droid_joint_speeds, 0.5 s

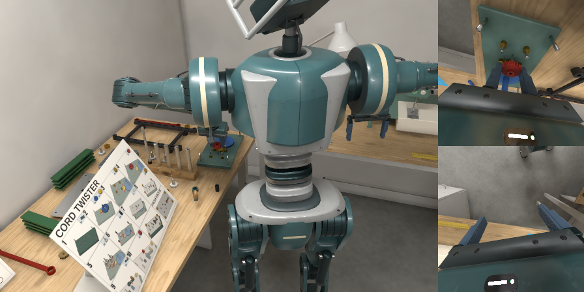R joints 68 88 -94 135 -110 72 -130, 273 -332 149, 0 0 -100, 0 100 0, 110. L joints 72 54 -110 115 44 -54 62, 415 205 70, 33 -10 -94, 30 95 0, 37. Torso joints 483. Base. Camera -817 171 869, 84 2 -55, -3 -100 -7

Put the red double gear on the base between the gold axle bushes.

[0.00, 0.00, 0.00, 0.00, 0.00, 0.00, 0.00, 0.00, -0.02, 0.00, 0.00, -0.01, -0.02, 0.00, 0.02, 0.69, 0.000, 0.000, 0.000, 0.000]
